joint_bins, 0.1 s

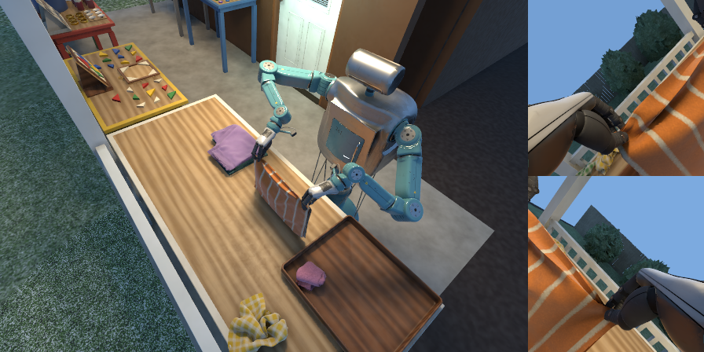R joints 108 48 -106 122 32 -60 85, 558 -141 1060, 38 8 -92, 90 18 39, 1, tips 15 37 124, 22 52 126, 5 55 124. L joints 54 42 -40 123 29 -77 43, 559 177 1061, 39 -8 -92, -90 18 -39, 1, tips 19 -38 123, 25 -53 125, 4 -54 125. Torso joints 311. Base. Camera 1086 535 1970, -41 -49 -77, -80 60 4

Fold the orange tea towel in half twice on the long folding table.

128 129 129 129 126 124 130 0 128 128 128 128 128 128 128 128 128 130 125 127 122 130 133 123 0 128 128 128 128 128 128 128 128 128 128 128 128 128
